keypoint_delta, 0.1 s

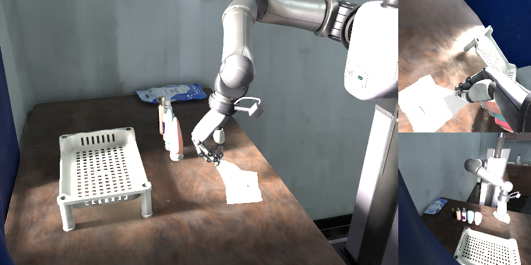R 37 475 777, 26 96 7, -93 27 -24, 0, tips 13 34 105, 21 39 105, 3 40 107, -10 38 102. Camera 1325, 0 46 89, 100 0 0

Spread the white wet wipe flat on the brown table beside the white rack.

R476522502512494505513496505t502520492i495491496m501493496r500500500
